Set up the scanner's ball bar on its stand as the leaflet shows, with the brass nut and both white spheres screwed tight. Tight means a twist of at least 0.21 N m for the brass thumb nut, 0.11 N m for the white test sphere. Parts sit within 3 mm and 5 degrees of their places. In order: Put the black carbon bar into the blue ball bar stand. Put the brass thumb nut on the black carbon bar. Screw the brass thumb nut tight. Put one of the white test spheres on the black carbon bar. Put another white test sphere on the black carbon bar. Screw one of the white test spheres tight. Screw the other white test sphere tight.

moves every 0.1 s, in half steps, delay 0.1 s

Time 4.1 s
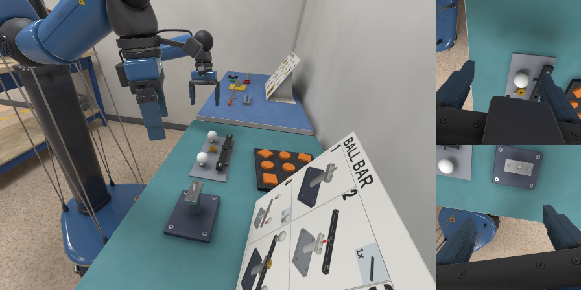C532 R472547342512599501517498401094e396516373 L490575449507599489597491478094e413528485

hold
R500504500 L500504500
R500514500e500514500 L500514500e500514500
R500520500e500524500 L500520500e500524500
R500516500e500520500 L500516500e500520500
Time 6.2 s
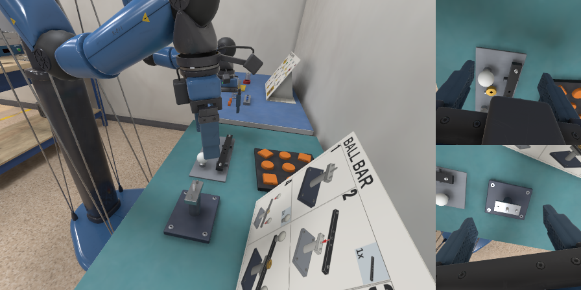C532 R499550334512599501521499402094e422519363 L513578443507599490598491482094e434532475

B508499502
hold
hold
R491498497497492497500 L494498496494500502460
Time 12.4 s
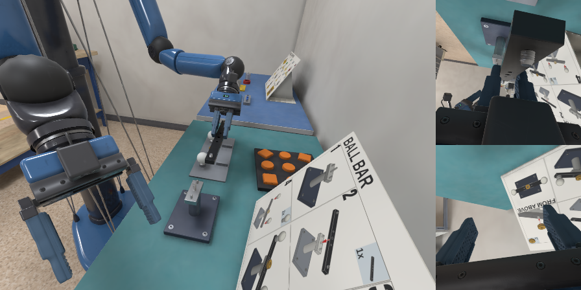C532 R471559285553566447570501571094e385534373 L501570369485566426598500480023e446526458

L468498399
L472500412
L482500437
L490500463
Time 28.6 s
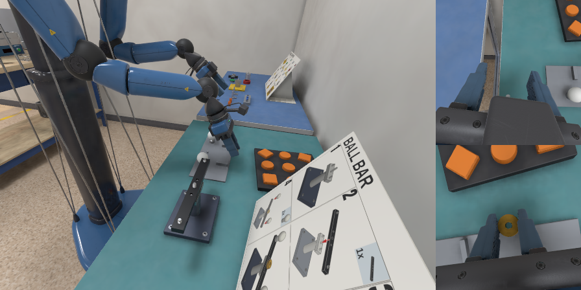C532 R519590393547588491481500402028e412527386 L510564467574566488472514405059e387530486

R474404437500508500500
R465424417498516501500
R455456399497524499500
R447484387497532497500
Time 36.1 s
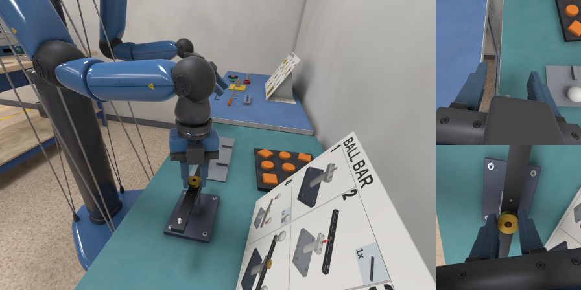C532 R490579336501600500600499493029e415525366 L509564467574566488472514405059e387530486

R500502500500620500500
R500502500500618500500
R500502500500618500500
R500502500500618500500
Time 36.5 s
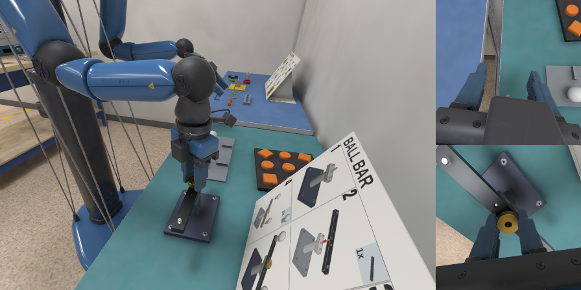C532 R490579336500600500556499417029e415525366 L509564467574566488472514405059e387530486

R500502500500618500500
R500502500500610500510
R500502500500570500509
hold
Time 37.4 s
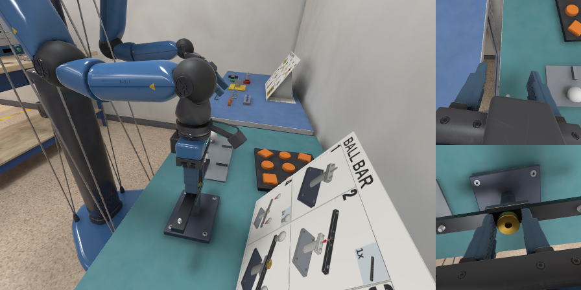C532 R490580336500600499484499401038e416525366 L510564467574566488472514405059e387530486

hold
hold
hold
R500498500
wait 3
R500500500500452500500
R500500500500400500500
R500500500500384500500
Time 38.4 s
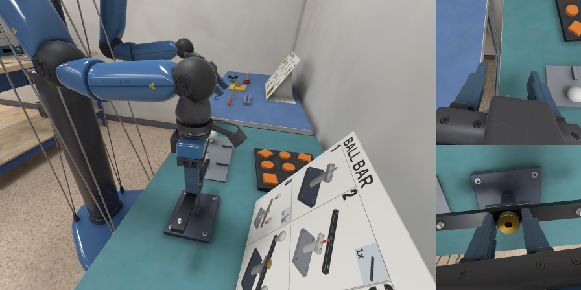C532 R490580336500600499510499401038e416525366 L510564467574566488472514405059e387530486

R500500500500384500500
R500500500500382500500
R500498500500382500500
R498498501500382500500
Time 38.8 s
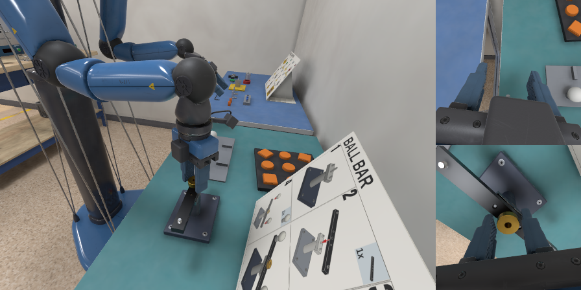C532 R490580336501600500584499446038e415525366 L510564467574566488472514405059e387530486

R498500501501382502500
R500500500501382502500
R502500499500382500500
R500500500500384500500
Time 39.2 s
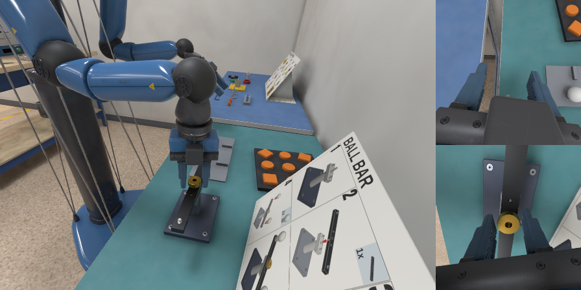C532 R490580336500600500595500532038e416524365 L510564467574566488472514405059e387530486

R498500501500384500500
R500498500500382500500
R500500500500382500500
R500500500500382500500
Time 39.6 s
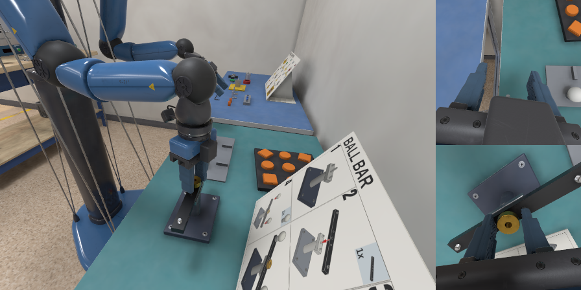C532 R490580336500600500534500594038e416524365 L510564467574566488472514405059e387530486

R500500500500382500500
R500498500500384500500
R500498500500384500500
R500500500500382500500
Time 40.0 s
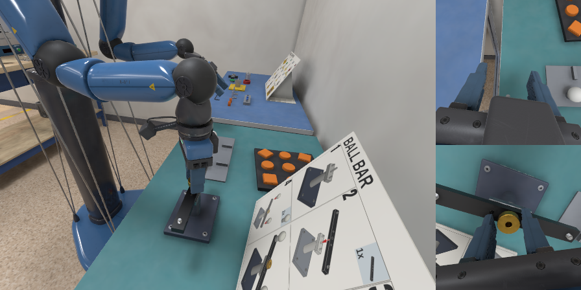C532 R490580336500600500448500585038e416524365 L510564467574566488472514405059e387530486

R498500501500382500500
R498500501500382500500
R500500500500382500500
R500500500500382500500
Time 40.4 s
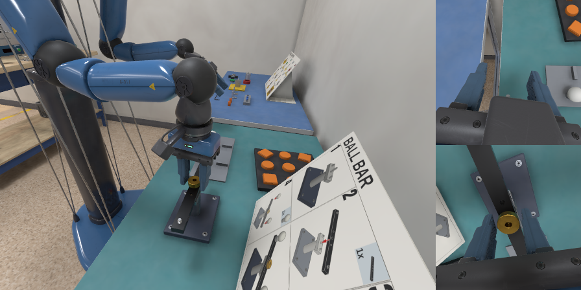C532 R490580336500600500401499512038e416524365 L510564467574566488472514405059e387530486

R500498500500384500500
R500498500500384500500
R500500500499390498485
R500500500499432498500
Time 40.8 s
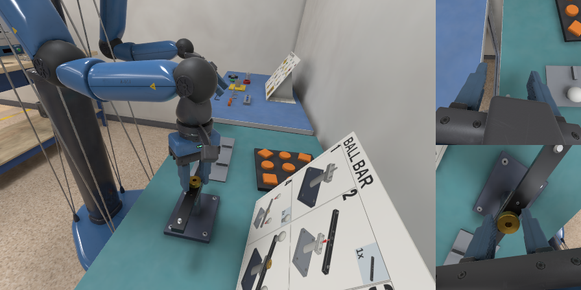C532 R490580336500600500428500431038e416525366 L510564467574566488472514405059e387530486

R500500500500478500500
hold
R500498500500500500500
R500498500500500500493
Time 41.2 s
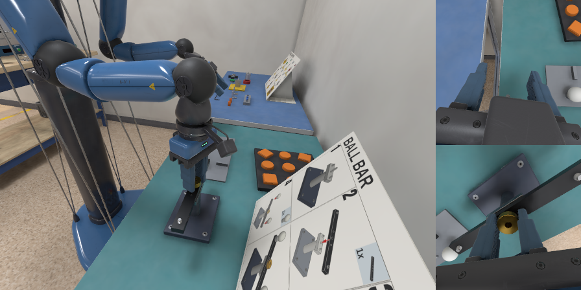C532 R490580336500600500443500418029e416525366 L509564467574566488472514405059e387530486

hold
hold
R500498500500550500504
R500498500500600500500
R500500500500616500500
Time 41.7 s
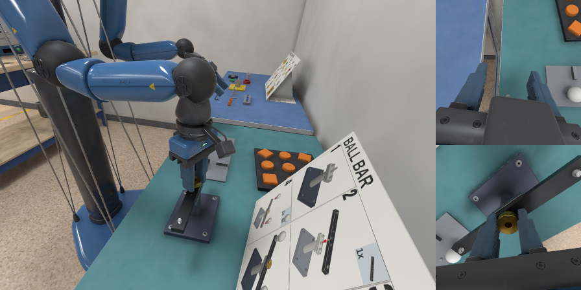C532 R490580336500600500424500435029e416525366 L510564467574566488472514405059e387530486

R500500500500616500500
R500500500500618500500
R500500500500618500500
R500500500500618500500
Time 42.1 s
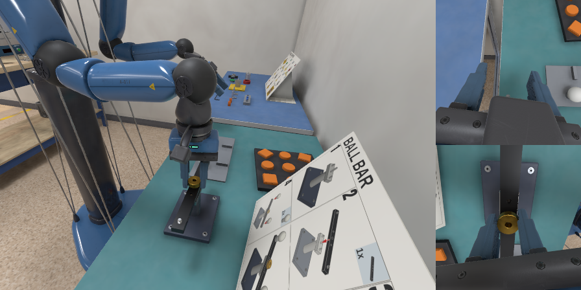C532 R490580336500600500402500519029e416524365 L509564467574566488472514405059e387530486

R500500500500618500500
R500498500500618500500
R500498500500616500500
R500498500500618500500
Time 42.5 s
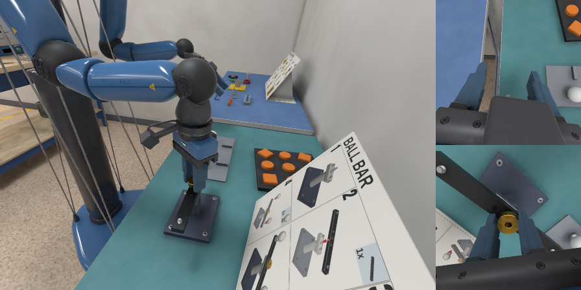C532 R490580336500600500454500589029e416525365 L510564467574566488472514405059e387530486

R500498500500618500500
R500498500500618500500
R500498500500618500500
R500498500500618500500
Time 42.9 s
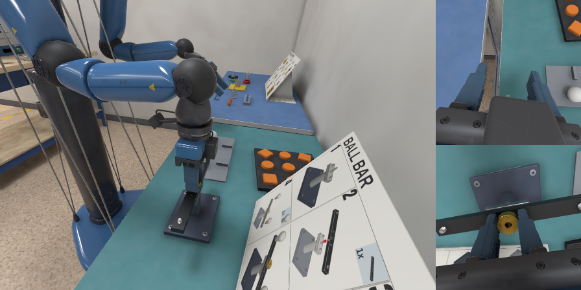C532 R490580336500600500541500591029e416525365 L510564467574566488472514405059e387530486

R500498500500618500500
R500498500500616500500
R500498500500618500500
R500498500500618500500
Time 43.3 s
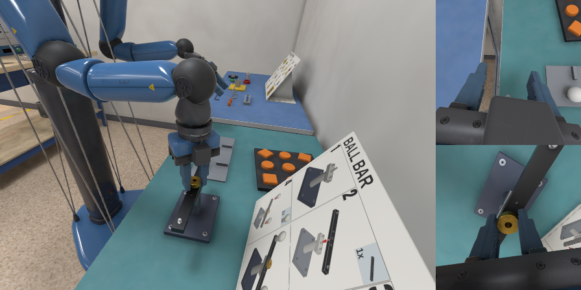C532 R490580336500600500597500525029e415525365 L510564467574566488472514405059e387530486

R500498500500618500500
R500498500500618500500
R500500500500616500500
R500500500500618500500
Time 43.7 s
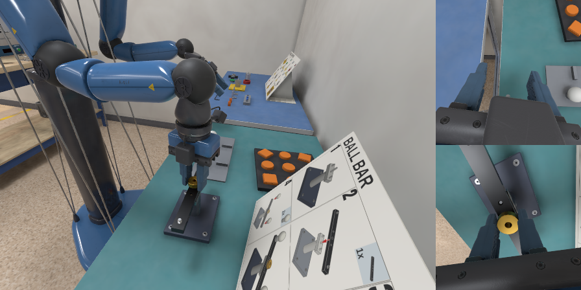C532 R490580336500600500580500440029e415525366 L510564467574566488472514405059e387530486

R500500500500618500500
R500500500500618500500
R500500500500610500510
R500498500500568500509
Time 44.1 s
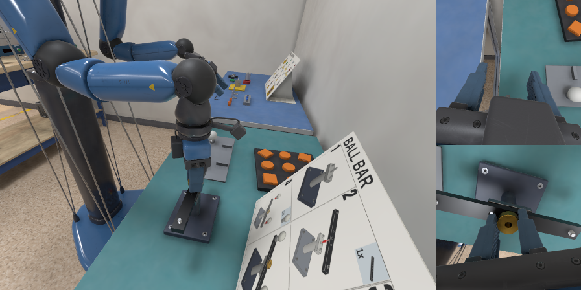C532 R490580336500600500504500400029e416525366 L510564467574566488472514405059e387530486

hold
R500500500
R500500500500500500500
hold
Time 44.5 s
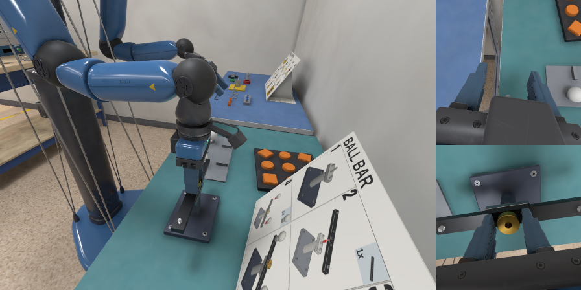C532 R490580336500600500484500401038e416525366 L510564467574566488472514405059e387530486

hold
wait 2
R500500500500450500500
R500500500500400500500
R498500501500384500500
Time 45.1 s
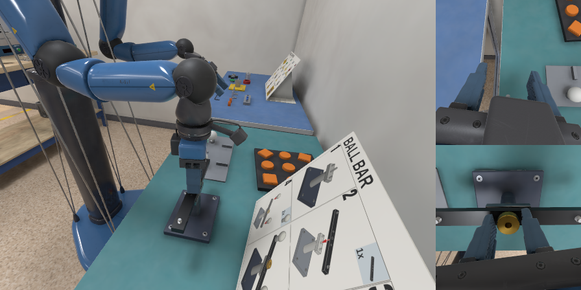C532 R490580336500600500521500402038e416525366 L510564467574566488472514405059e387530486

R498500501500382500500
R500500500500382500500
R500498500500382500500
R500498500500384500500
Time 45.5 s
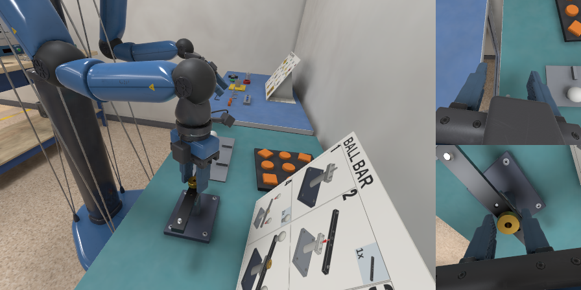C532 R490580336500600500590499456038e415525366 L510564467574566488472514405059e387530486

R500500500500384500500
R500500500500382500500
R500500500500382500500
R500500500500382500500
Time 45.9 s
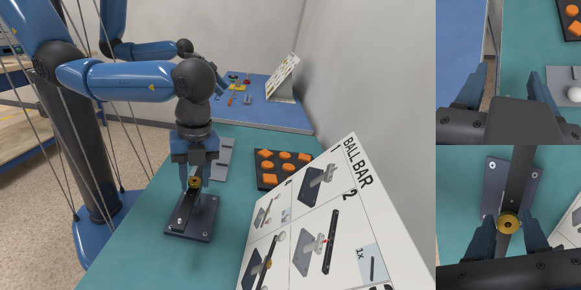C532 R490580336501600500591499543038e415525366 L510564467574566488472514405059e387530486

R500500500500384500500
R500498500500384500500
R497498499500382500500
R497500499498382501500
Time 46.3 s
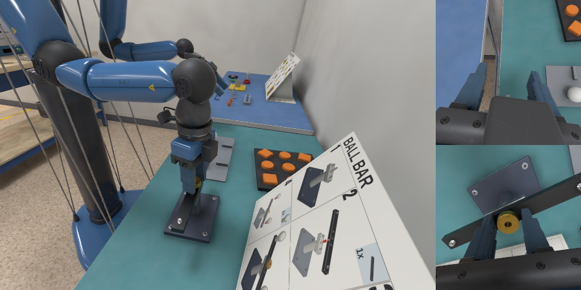C532 R490580336500600501524499597038e416525365 L510564467574566488472514405059e387530486

R500500500498382501500
R501500502500382500500
R500500500500382500500
R500500500500382500500
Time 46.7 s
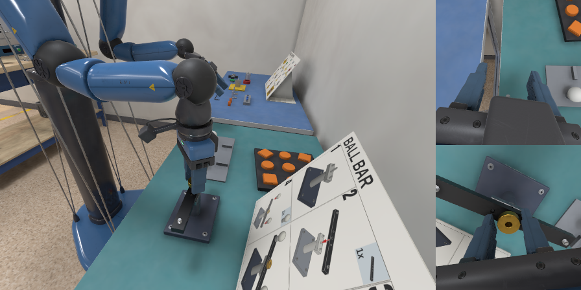C532 R490580336500600500438500579038e416524365 L510564467574566488472514405059e387530486

R500498500500384500500
R500498500500384500500
R500500500500382500500
R500500500500382500500
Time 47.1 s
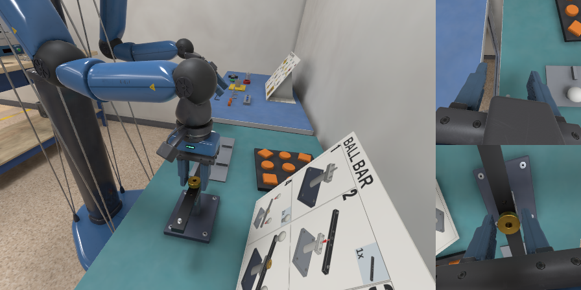C532 R490580336500600500400500501038e416524365 L510564467574566488472514405059e387530486

R500500500500382500500
R500500500500382500500
R500500500500390500485
R498498501500432500500
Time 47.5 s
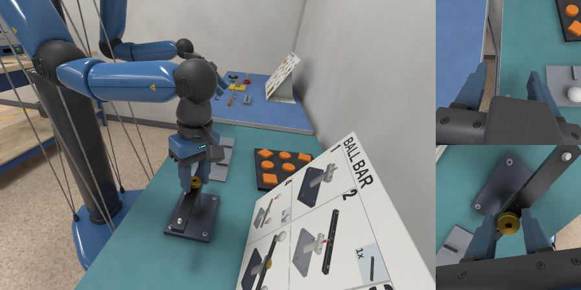C532 R490580336500600500435500424038e416524365 L510564467574566488472514405059e387530486

hold
R500500500
hold
hold
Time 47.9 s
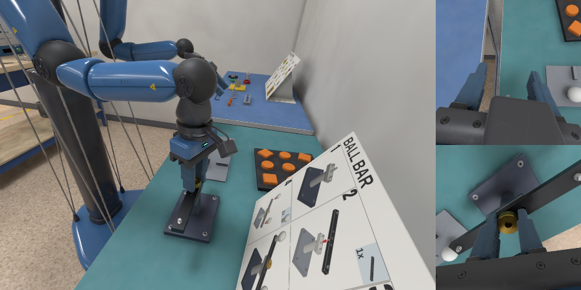C532 R490580336500600500443500418028e416524365 L509564467574566488472514405059e387530486

hold
R500500500500500500494
hold
hold
R500500500500550500500
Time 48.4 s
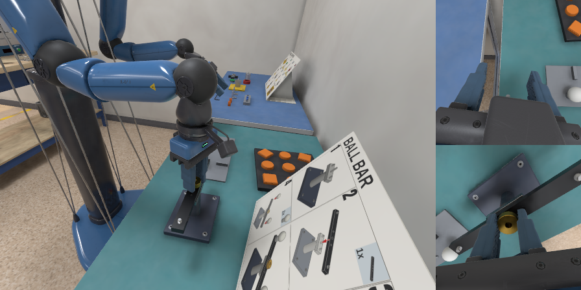C532 R490580336500600500443500418027e416524365 L510564467574566488472514405059e387530486

R500500500500600500500
R500500500500616500500
R500500500500616500500
R500500500500616500500
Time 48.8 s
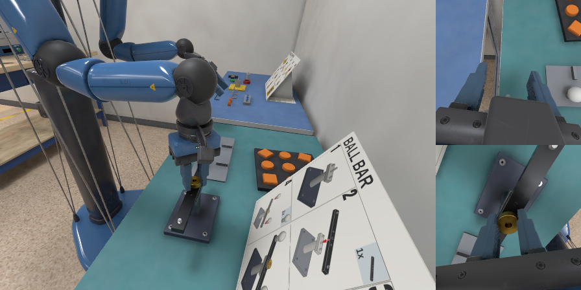C532 R490580336500600500403500475027e416524365 L509564467574566488472514405059e387530486

R500500500500618500500
R500500500500618500500
R500500500500618500500
R500500500500618500500
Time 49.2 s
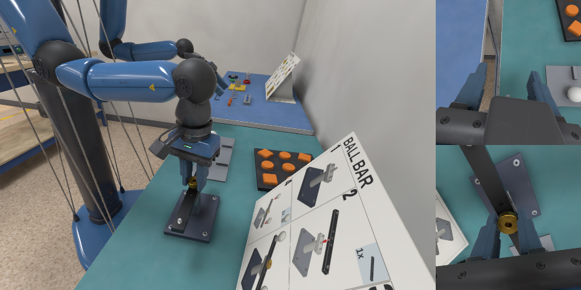C532 R490580336500600500420500560027e416524365 L509564467574566488472514405059e387530486

R500500500500618500500
R500500500500618500500
R502500499500618500500
R502500499500616500500
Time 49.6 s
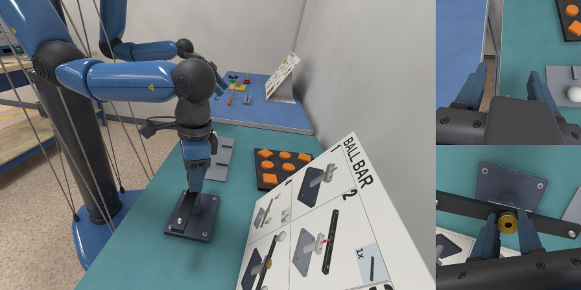C532 R490580336500600500497500600027e416525365 L510564467574566488472514405059e387530486

R502500499500616500500
R502500499500618500500
R502500499500618500500
R501500497500618500500
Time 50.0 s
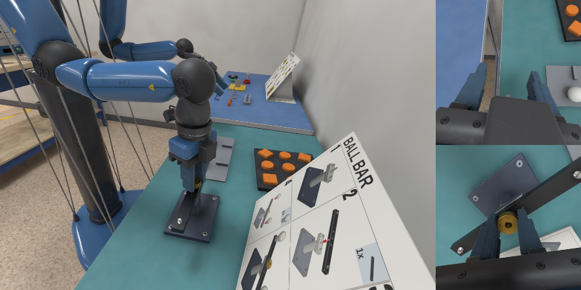C532 R490580336500600500576500565027e415525366 L509564467574566488472514405059e387530486

R501500497500618500500
R501500497500618500500
R501500497500618500500
R499500498500618500500
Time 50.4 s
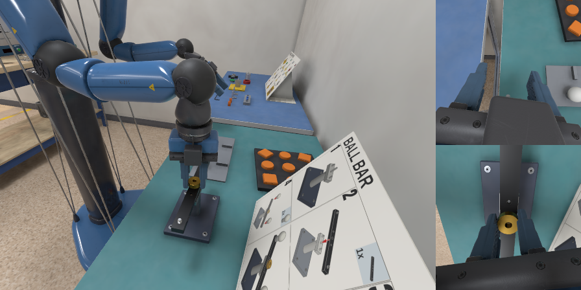C532 R490580336500600500598500481027e416525366 L509564467574566488472514405059e387530486

R499500498500618500500
R499500498500618500500
R499500498500618500500
R499500498500616500500
